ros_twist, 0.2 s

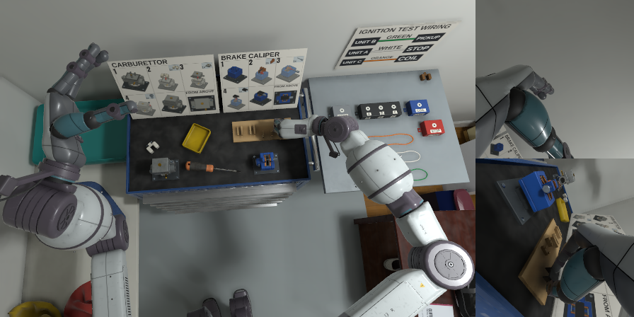R 791 -453 37, 58 2 -81, 11 99 10, 7, tips 21 39 153, 23 78 154, 9 54 85. L 757 -32 609, 34 -93 17, -94 -32 14, 119, tips 21 14 152, 30 -130 154, 6 -130 154. Base. Camera 443 -180 1077, 24 -7 -97, -26 -96 0

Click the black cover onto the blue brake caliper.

right_twist: {linear: {x: -0.034, y: 0.022, z: 0.086}, angular: {x: 0.00, y: 0.00, z: -0.39}}
right_gripper: {position: 0.000}
right_thumb: {thumb_x: 0.000, thumb_y: 0.000, thumb_z: 0.000}
right_index: {index_x: 0.000, index_y: 0.000, index_z: 0.000}
right_middle: {middle_x: 0.000, middle_y: 0.000, middle_z: 0.000}
left_twist: {linear: {x: 0.000, y: 0.000, z: 0.000}, angular: {x: 0.00, y: 0.00, z: 0.00}}
left_gripper: {position: 0.119}
left_thumb: {thumb_x: 0.000, thumb_y: 0.000, thumb_z: 0.000}
left_index: {index_x: 0.000, index_y: 0.000, index_z: 0.000}
left_middle: {middle_x: 0.000, middle_y: 0.000, middle_z: 0.000}
cmd_vel: {linear: {x: 0.000, y: 0.000}, angular: {z: 0.00}}
